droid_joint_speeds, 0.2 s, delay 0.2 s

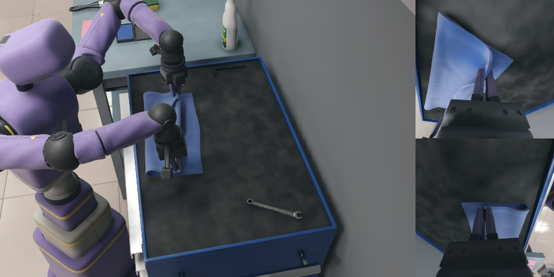R joints 112 -13 -99 54 -73 83 -65, 398 126 51, 10 8 -99, -75 -65 -13, 4. L joints 45 119 -38 124 111 -82 -11, 219 352 49, 0 -1 -100, 43 90 -1, 5. Torso joints 341. Camera 856 -389 906, -39 55 -74, 83 56 -1

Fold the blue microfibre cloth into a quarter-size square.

[-0.08, -0.07, -0.03, -0.12, -0.03, -0.04, -0.05, 0.94, -0.04, -0.05, -0.07, -0.03, -0.08, 0.07, -0.01, 0.94, 0.000]
